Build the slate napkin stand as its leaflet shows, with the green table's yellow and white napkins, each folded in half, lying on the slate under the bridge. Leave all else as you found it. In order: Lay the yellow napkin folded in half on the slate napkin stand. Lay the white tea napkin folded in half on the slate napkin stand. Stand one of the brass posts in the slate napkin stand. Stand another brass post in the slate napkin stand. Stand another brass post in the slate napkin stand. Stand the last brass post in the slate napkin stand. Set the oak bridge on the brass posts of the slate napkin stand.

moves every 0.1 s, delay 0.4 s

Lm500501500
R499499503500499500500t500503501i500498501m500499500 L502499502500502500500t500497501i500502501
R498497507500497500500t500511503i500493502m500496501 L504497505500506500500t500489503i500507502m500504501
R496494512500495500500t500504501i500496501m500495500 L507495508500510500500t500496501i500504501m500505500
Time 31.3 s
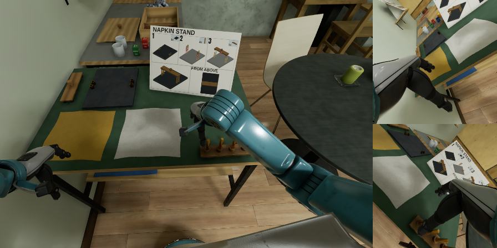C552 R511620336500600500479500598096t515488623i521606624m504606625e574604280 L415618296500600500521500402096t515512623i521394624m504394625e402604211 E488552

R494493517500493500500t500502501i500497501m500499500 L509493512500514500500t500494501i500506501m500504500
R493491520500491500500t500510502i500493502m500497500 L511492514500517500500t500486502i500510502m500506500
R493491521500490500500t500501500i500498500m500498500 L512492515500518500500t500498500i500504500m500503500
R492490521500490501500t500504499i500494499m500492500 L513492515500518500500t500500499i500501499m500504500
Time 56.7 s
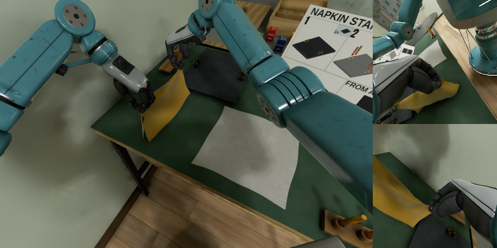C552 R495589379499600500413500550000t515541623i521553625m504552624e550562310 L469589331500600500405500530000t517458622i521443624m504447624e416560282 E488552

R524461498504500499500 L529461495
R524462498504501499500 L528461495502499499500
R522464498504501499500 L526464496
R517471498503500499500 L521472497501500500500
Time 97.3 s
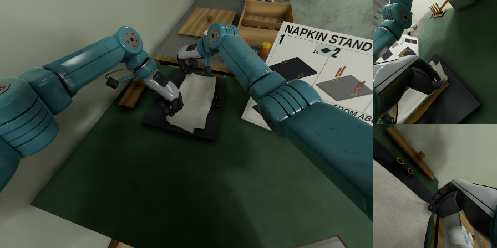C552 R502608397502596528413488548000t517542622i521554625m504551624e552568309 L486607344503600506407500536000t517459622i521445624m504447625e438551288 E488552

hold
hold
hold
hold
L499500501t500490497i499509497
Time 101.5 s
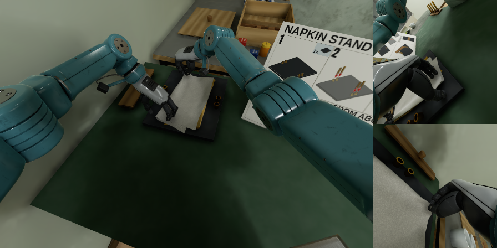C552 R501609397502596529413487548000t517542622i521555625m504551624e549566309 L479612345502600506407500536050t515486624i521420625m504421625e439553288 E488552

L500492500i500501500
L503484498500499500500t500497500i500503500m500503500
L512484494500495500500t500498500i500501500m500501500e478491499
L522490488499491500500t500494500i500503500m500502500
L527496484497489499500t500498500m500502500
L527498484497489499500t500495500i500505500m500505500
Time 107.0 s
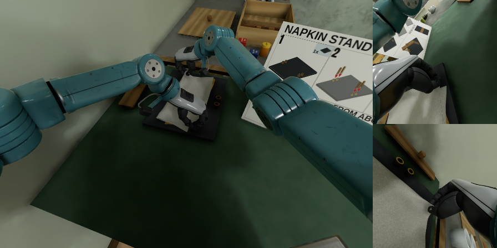C552 R501609397502596529413487548008t515536623i521558625m504559625e549566309 L506612333504600500400504502000t516455621i521446624m504446623e430554287 E488552

hold
R500493500t500499500i500501500m500501500 L500491500t500502500i500498500m500498500
R500485500t500494500i500506500m500507500 L500481500t500508500i500493500m500493500
R500476500 L500472500t500512500i500488500m500488500
R500472500m500505500 L501470500
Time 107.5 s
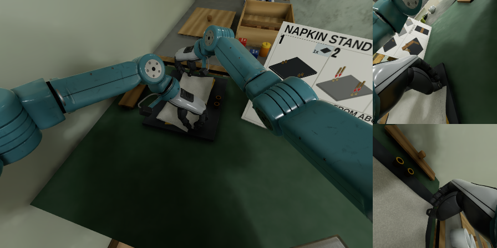C552 R501609397502596529413487548018t515530624i521563626m504563625e549566309 L506612333504600500400504502006t515463624i521443625m504443625e430554287 E488552

R501475500 L500473500
R501483500 L500480500
R500491500 L500489500
R499496500 L500496500
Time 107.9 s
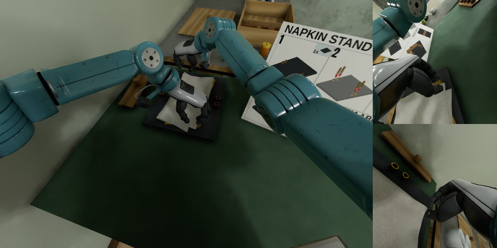C552 R501601397502596529413487548028t515526624i521568625m504569625e550565309 L506603333504600500400504503023t515472624i521434625m504434625e429550287 E488552

hold
hold
R500501500
hold
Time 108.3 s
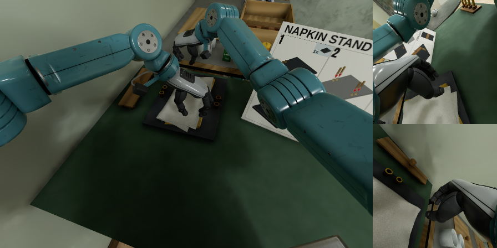C552 R501595397502596529413487548030t515525624i521569626m504570625e551563310 L506596333504600500400504503030t515475624i521430625m504430625e428546288 E488552

hold
R505497491499500500500 L501499498500501500500e500496500
R510493481498501500500 L502497495500503500500i500501500m500501500
R517489471496502500500 L503496491500505500500t501496500
R521486464495502501500 L503495489500506500500t501499500
R523484459494502501500 L503494489500507501500t501497500m500501500
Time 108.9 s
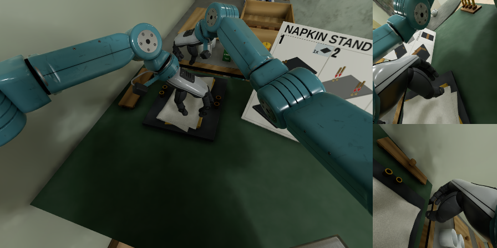C552 R501595397502596529413488548030t515525624i521569626m504570625e551562310 L506596333504600500400504503030t515476624i521430625m504430625e428546288 E488552

R524484457494502500500 L504493488500507501500t501493498i500504499m500503499
R525483456494502500500 L504493488500507500500t500499500i500499500m500501500
R525483456494502501500 L503494488500507500500t500496500i500502500m500501500
R523484458494502501500 L504494488500506500500t499504501i500499501
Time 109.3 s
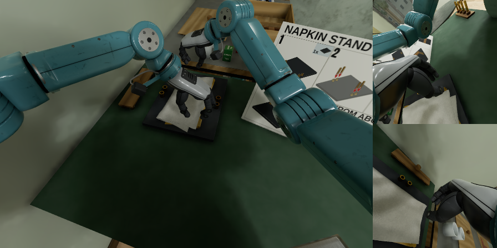C552 R508590384502597524415489551030t515525624i521569626m504570625e562572307 L507594329504600500401504510027t515474624i521431625m504431625e428545288 E488552

R521486462494502500500 L504495489500506501500
R517489471495502500500 L503496492500505501500
R512492479496501500500 L502497495499503500500
R506496489 L501498497m500499500
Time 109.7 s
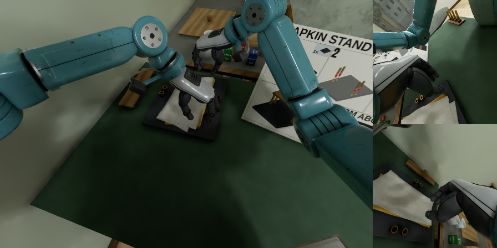C552 R518583365502599517416492554030t515525624i521569626m504570625e574578302 L508591324504600500402503520022t516470624i521433625m504433625e428544288 E488552

L500500499500501500500
R501500500499500500500 L500500500
L500500500500500500500
hold
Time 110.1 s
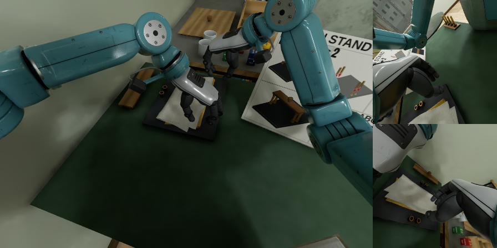C552 R524579353502599511417495556030t515525624i521569626m504570625e581580299 L510590321503600499403503526026t515473624i521432625m504433625e429543288 E488552

B500500498
B500499492
B499499483
B498498473
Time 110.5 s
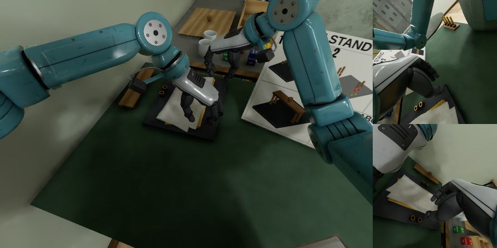C552 R525579353501599510417495556030t515525624i521569626m504570625e581580299 L510590320503600499404503526027t515474624i521432625m504432625e429543288 E488552

B498498464
B498497456
B498497449
R500500500 B497496443
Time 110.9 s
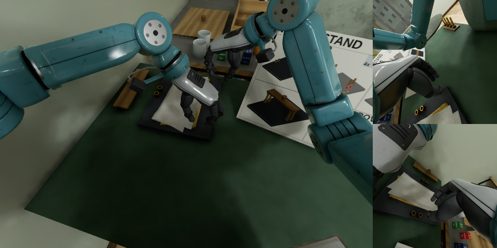C552 R525579353502599510417496556030t515525624i521569626m504570625e580580300 L510590320503600499404503526027t515474624i521432625m504432625e428543287 E488552

B497496437
B497496432
B497495428
B496495425
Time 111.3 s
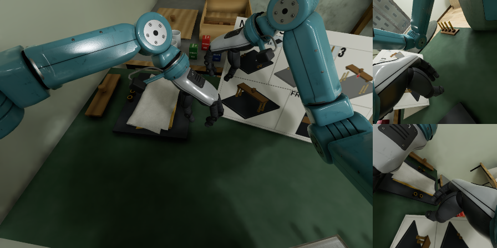C552 R525579353502599510417496556030t515525624i521569626m504570625e579580301 L510590320503600499404503526027t515474624i521432625m504432625e427543286 E488552

B496495422
B496495421
B496495422
B496495424
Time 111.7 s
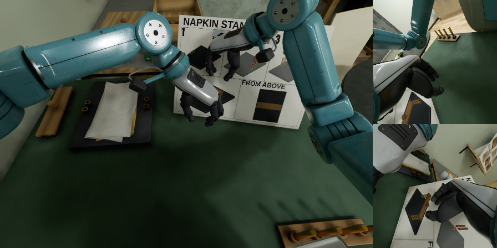C552 R525579353501599510417495556030t515525624i521569626m504570625e578580302 L510590320503600499404503526027t515474624i521432625m504432625e427543286 E488552

B496495426
B497496429
B497496433
B497496438
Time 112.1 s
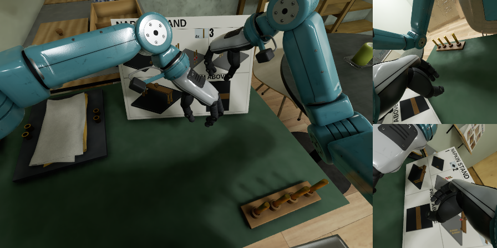C552 R525579353501599510417495556030t515525624i521569626m504570625e578580302 L510590320503600499404503526027t515474624i521432625m504432625e426543286 E488552

B497496444
B498497451
B498497459
B498498467
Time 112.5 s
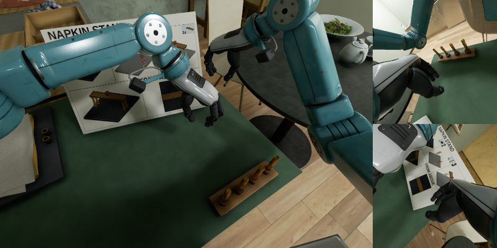C552 R525579353501599510417495556030t515525624i521569626m504570625e579580301 L510590320503600499404503526027t515474624i521432625m504432625e427543286 E488552

B499498476
B500499485
hold
hold
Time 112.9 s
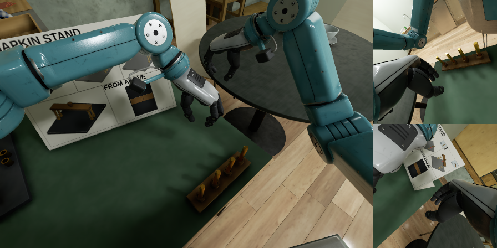C552 R525579353501599510417495556030t515525624i521569626m504570625e580580300 L510590320503600499404503526027t515474624i521432625m504432625e428543287 E488552

hold
hold
hold
R504499494499500500500 L499499490
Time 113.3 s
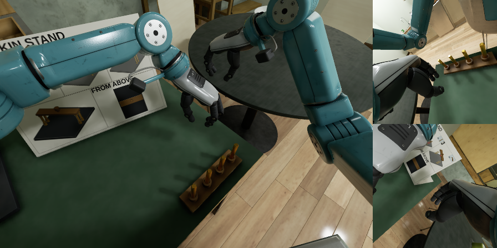C552 R525579353501599510417495556030t515525624i521569626m504570625e581580299 L510590320503600499404503526027t515474624i521432625m504432625e429543288 E488552

R508497487498501500500 L498499478500501501500
R512496479497502500500 L496498467
R515495475497502501500e525496492 L496497459500502501500
R517494472496502501500e536489490 L495497453500502501500e478490494
R518494470495502501500e539485489 L495497451500502501500e480489494
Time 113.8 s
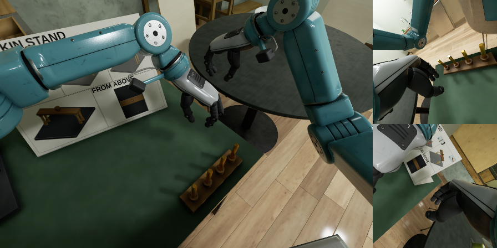C552 R525579352502600510417496556030t515525624i521569626m504570625e582580299 L510590319503600499404503526027t515474624i521432625m504432625e428543288 E488552

R517496472495502501500e534486487 L495498453500502501500e484491494
R514499476496502501500e525493487 L496500457499502501500e489493495
R509506485 L498504468
R504512494 L499508479
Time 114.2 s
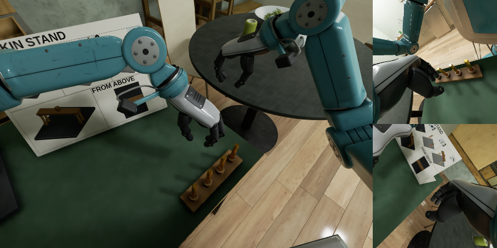C552 R531577342501600506419497559030t515525624i521569626m504570625e592579296 L508589302501600500404501529027t515474624i521432625m504432625e419540286 E488552

R501509500 L500506490
hold
R500500500 L500500499500501500500
L500500500
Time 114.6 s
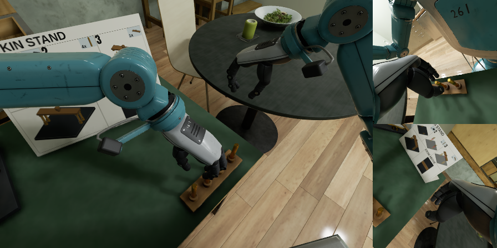C552 R537576332500600501421499561030t515525624i521569626m504570625e603576290 L506589285500600500405500531027t515474624i521432625m504432625e414537284 E488552

hold
hold
hold
L498508497
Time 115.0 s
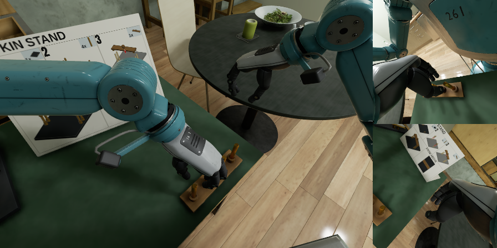C552 R537579332500600500421500561030t515525624i521569626m504570625e603577289 L506590282500600500405500531027t515474624i521432625m504432625e413538283 E488552

L496517494t500499500i500502500m500502500
L496522495t500497500m500501500
L498523499t500498500m500502500
L500523500t500498500i500502500e501509500
L500519500t500495499i500504499m500502500
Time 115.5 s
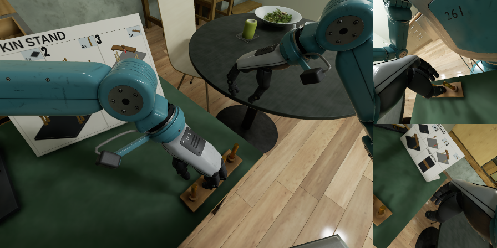C552 R537579332500600500421500561030t515525624i521569626m504570625e603577289 L506591282500600500405500531027t515474624i521432625m504432625e413538283 E488552

L500511500t500499500i500501500m500500501
Lt500496499i500503499m500501499
Lt500502501i500499501m500501500
Lt500500501i500501501m500503500
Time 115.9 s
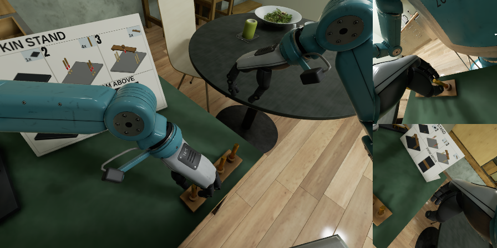C552 R537579332500600500421500561030t515525624i521569626m504570625e603577289 L505601281500600500405500531022t515471624i521434625m504434625e413543283 E488552

Lt500498501i500503501m500504501
Lt500495500i500506500m500505500
Lt500494500i500507500m500505500
Lt500495500i500507500m500506500
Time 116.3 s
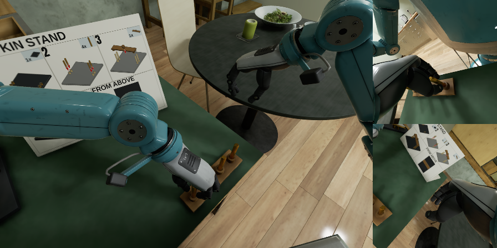C552 R537579332500600500421500561030t515525624i521569626m504570625e603577289 L505604281500600500405500531018t515469624i521436625m504435625e413545283 E488552

Lt500495500m500505500
Lt500500499i500501499m500506500
Lm500506500
Lt501494498i500507498m500501499
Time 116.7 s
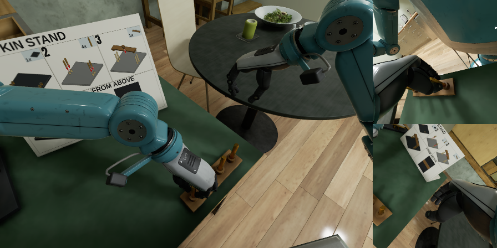C552 R537579332500600500421500561030t515525624i521569626m504570625e603577289 L505604281500600500405500531009t515465625i521442626m504441625e413545283 E488552

Lt501488498i500509498
Lt501488497
Lm500501499
Lt501492497m500503498 E507499
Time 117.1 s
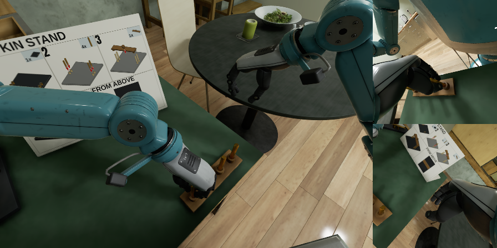C552 R537579332500600500421500561030t515525624i521569626m504570625e603577289 L505604281500600500405500531006t515466624i521443626m504447626e413545283 E488552

Li499508497 E528497
E559495
E591492
E618489
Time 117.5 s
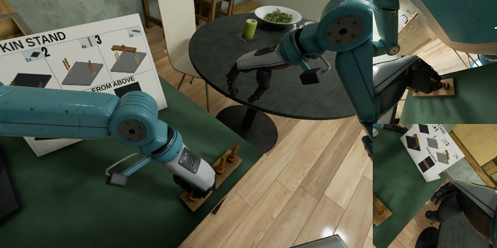C552 R537579332500600500421500561030t515525624i521569626m504570625e603577289 L505604281500600500405500532003t515462624i522445626m504444626e413545283 E488552

E635487
E641487
E634488
E615490
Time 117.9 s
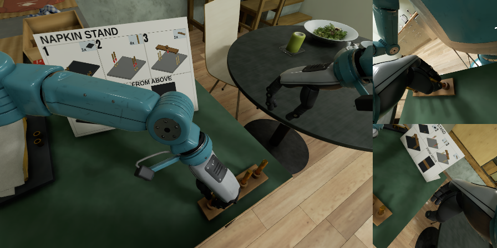C551 R564579318500600500441500580030t515525624i521569626m504570625e616577258 L519605277500600500417500556003t514463624i522446626m504445625e431545305 E504550

E585492
E550495
hold
hold
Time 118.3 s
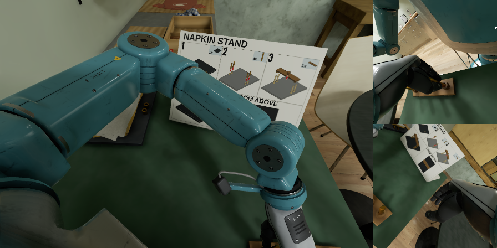C547 R603581265500600500497500600030t515525624i521569626m504570625e612579187 L543606258500600500464500593003t514463624i522446626m504445625e487547330 E538547

Lt503491498
hold
hold
hold
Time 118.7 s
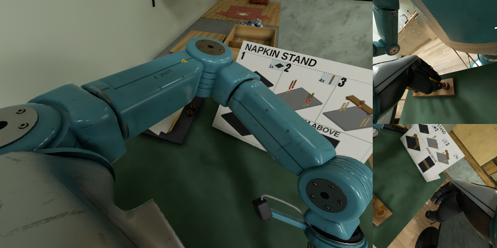C546 R609581241500600500520500598030t515525624i521569626m504570625e600579162 L549606247500600500486500599003t514463624i522446626m504445625e511547331 E552546

L500490500
L499479502
L495474510500497500500
L489476520500495500500t501490497i499508497m501503499
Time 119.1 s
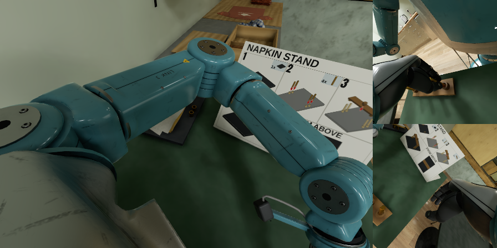C546 R609581240500600500520500598030t515525624i521569626m504570625e600579162 L549606247500600500487500599003t516463625i522446626m504445625e511547331 E552546

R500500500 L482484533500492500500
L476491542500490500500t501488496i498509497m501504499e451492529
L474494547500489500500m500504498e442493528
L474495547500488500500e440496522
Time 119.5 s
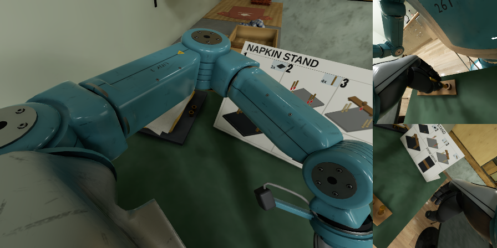C546 R609581240500600500520500598030t515525624i521569626m504570625e600579162 L548598250500600500484500599002t516463625i522446626m504445625e509543333 E552546

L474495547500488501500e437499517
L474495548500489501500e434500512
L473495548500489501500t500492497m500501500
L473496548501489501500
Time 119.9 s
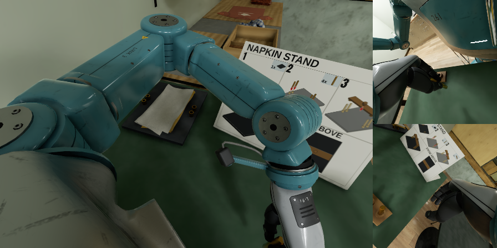C546 R609581240500600501520499598030t515525624i521569626m504570625e600579162 L538594267501600500470500595002t516462625i521446626m504445625e490540344 E552546

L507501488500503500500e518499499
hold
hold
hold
